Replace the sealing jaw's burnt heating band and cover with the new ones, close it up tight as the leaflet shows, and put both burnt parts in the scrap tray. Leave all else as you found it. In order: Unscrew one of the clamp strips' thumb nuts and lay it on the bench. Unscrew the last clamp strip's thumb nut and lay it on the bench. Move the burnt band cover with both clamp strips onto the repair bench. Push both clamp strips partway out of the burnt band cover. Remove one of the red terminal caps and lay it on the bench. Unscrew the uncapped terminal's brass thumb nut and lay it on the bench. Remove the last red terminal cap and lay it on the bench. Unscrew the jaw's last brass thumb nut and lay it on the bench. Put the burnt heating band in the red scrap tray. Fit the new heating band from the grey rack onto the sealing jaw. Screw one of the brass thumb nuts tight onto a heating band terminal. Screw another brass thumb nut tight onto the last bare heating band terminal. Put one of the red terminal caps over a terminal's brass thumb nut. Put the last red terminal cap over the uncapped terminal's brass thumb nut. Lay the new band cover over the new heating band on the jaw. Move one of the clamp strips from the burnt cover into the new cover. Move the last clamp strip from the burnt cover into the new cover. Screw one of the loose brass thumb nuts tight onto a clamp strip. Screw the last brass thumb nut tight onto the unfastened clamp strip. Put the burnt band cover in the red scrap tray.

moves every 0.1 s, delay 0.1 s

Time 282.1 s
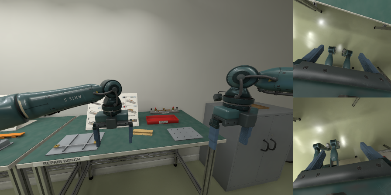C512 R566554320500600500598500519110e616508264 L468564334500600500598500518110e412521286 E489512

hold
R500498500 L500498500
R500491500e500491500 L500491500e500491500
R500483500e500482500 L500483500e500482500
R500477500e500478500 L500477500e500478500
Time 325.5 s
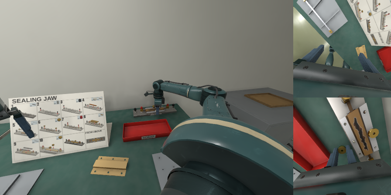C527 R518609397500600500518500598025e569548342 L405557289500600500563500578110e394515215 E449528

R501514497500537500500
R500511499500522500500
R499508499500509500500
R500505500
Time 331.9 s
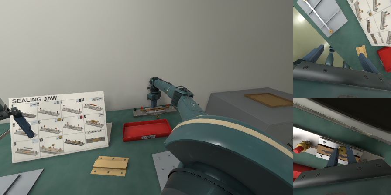C527 R513610422500600500562500579025e540553352 L405557289500600500563500578110e394515215 E449528

R500500501499442500500
R500500501499442500500
R500500501500442500500
R500500501500442500500e502496500
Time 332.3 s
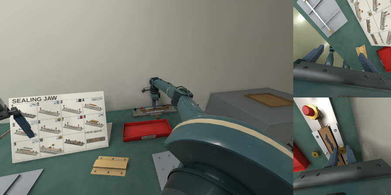C527 R513610422500600500479500598025e540554352 L405557289500600500563500578110e394515215 E449528

R500500501499450500510
R500500501500491500508
R500500501500534500500
R501499500501553500500
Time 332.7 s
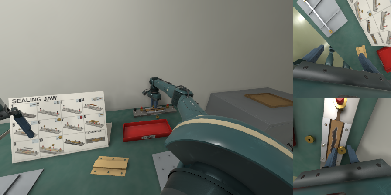C527 R513610422500600500445500584033e540553352 L405557289500600500563500578110e394515215 E449528

R500499499501557500500
R500500500500557500500
R500501500500557500500
R500501500500557499500e499498499
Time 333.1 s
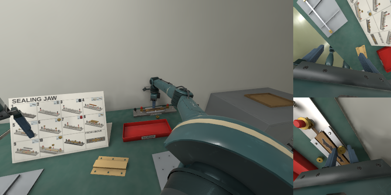C527 R513610422500600500529500596033e540553352 L405557289500600500563500578110e394515215 E449528

R500500500500557499500
R499499500501557500500
R500500500501557500500
R501500500501557500500
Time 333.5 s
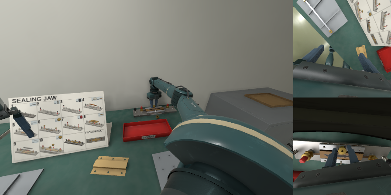C527 R513610422500600500592500539033e540553352 L405557289500600500563500578110e394515215 E449528

R500500499500557500500
R500500500500557500500
R500500500501557500500e501498501
R500500500501557500500
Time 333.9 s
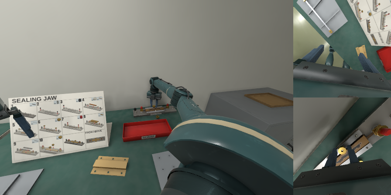C527 R513610422500600500589500454033e540554351 L405557289500600500563500578110e394515215 E449528

R500500500501557500500
R499501500500557500500
R500500500500550500486
R500500500500509500500
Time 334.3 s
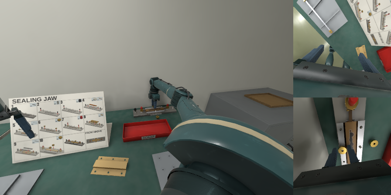C527 R513611422500600500523500403033e540554351 L405558289500600500563500578110e394515215 E449528

R501500500500465500500
R500500501500446500500
R500500501500442500500e501496501
R500500501500442500493
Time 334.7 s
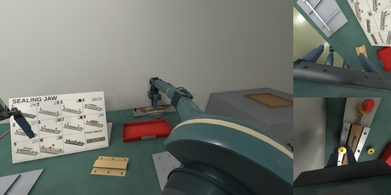C527 R513610421500600500566500425025e540555351 L405558289500600500563500578110e394515215 E449528

R500500501500443500504
R500500501499443500500
R500500501499442500500
R500500501500442500500
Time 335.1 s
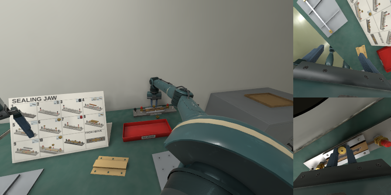C527 R513610421500600500600500503025e540553352 L405557289500600500563500578110e394515215 E449528

R500500501500442501500
R500499501499443501500
R500499501499443500500e498496500
R500499501500443500500
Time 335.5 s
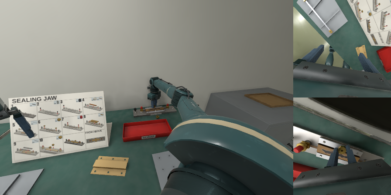C527 R513610421500600499561500579025e540554351 L405557289500600500563500578110e394515215 E449528

R500499501500443501500
R500499501500442501500
R500499501500443500500
R500499501499443500500
